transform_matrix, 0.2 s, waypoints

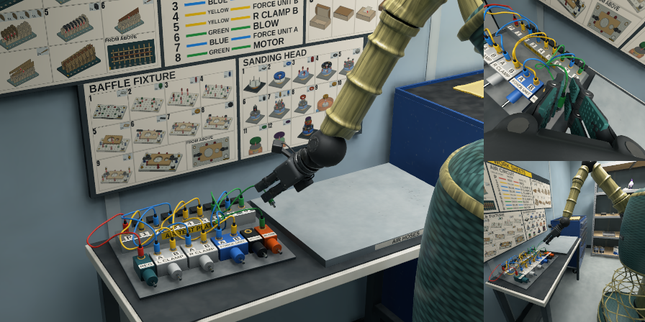R 763 -88 161, 72 14 -68, 19 -98 0, 12. Base. Camera -415 922 931, 72 -57 -41, -63 -78 -2
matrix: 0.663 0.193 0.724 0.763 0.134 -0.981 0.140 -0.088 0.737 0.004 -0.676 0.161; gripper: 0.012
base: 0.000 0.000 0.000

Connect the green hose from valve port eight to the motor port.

matrix: 0.429 0.118 0.895 0.742 0.055 -0.993 0.105 -0.065 0.902 0.005 -0.433 0.165; gripper: 0.000
base: 0.000 0.000 -0.001
